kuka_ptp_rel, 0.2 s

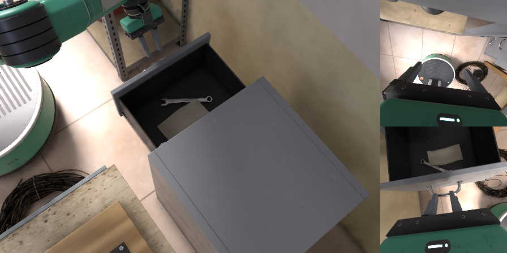R joints -50 138 29 97 94 -76 130, 603 -466 147, 0 -48 -88, -100 -1 0, 30. L joints 123 14 -91 90 -58 96 -102, 500 -27 385, 0 0 -100, 0 -100 0, 110. Torso joints 314. Camera 307 -957 1035, 25 25 -94, 80 -60 6

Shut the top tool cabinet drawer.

R: PTP_REL {A1 -0.22, A2 -0.98, A3 -0.72, A4 -0.69, A5 -0.75, A6 0.71, A7 -1.10}
